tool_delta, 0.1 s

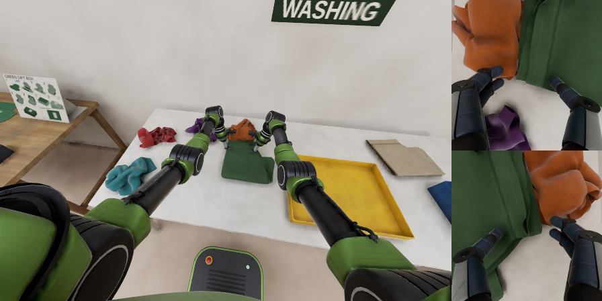R 171 736 628, -25 87 43, 26 -37 89, 75, tips 0 -47 145, 12 46 147, -12 46 147. L 22 738 651, 37 87 33, -3 37 -93, 75, tips 0 47 145, 12 -46 147, -12 -46 147. Base. Head 8 52. Camera 789, 0 79 61, 100 0 0

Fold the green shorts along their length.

R502503494498500503501t500500500i500501500m500501500 L501497494502501497501t500500500i500499500m500500500 B500500500
